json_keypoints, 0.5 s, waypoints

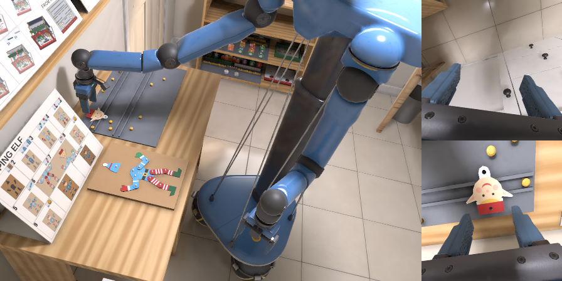R 618 -522 72, 0 0 -100, 71 71 0, 62. L 408 303 53, 3 1 -100, -26 97 0, 94. Base. Camera 964 578 1120, -47 -49 -74, -80 58 13
{"right": {"points": [618.6, -522.3, 192.0, 589.5, -550.7, 71.9, 647.4, -493.0, 72.1]}, "left": {"points": [404.3, 301.9, 172.6, 392.8, 357.8, 52.6, 422.3, 247.7, 52.6]}, "base": [0.0, 0.0, 0.000]}

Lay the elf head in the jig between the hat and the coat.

{"right": {"points": [619.6, -525.6, 192.3, 590.2, -554.0, 72.3, 649.3, -497.6, 72.3]}, "left": {"points": [404.2, 302.1, 172.5, 392.8, 358.0, 52.6, 422.3, 247.9, 52.6]}, "base": [-0.1, -0.1, 0.000]}
